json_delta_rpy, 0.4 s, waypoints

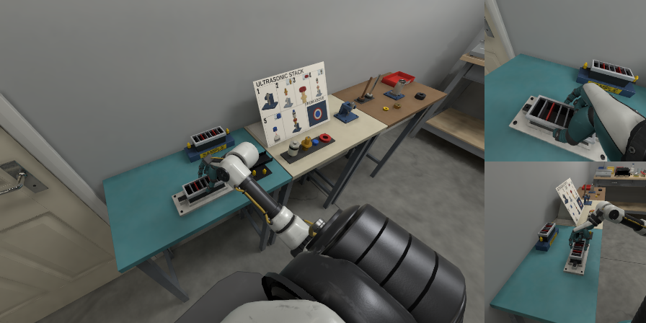R 474 -244 69, 8 47 -88, 98 -19 -1, 37, tips 15 10 124, 15 80 125, 6 45 62, -10 43 56, -22 42 51. Base. Head -41 47. Camera 52 -57 653, 51 -45 -73, -66 -75 0

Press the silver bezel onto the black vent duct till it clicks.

{"arm": {"position": {"x": -0.1, "y": 0.6, "z": 21.6}, "grip": 0.54, "thumb": {"thumb_x": 0.9, "thumb_y": -9.3, "thumb_z": 0.1}, "index": {"index_x": 0.1, "index_y": 12.1, "index_z": 0.0}, "middle": {"middle_x": 0.0, "middle_y": -1.0, "middle_z": 6.0}, "ring": {"ring_x": 0.0, "ring_y": -1.0, "ring_z": 3.0}, "little": {"little_x": 0.0, "little_y": -1.0, "little_z": 3.0}}, "base": {"forward": -0.1, "left": 0.1, "turn_left": 0.0}}
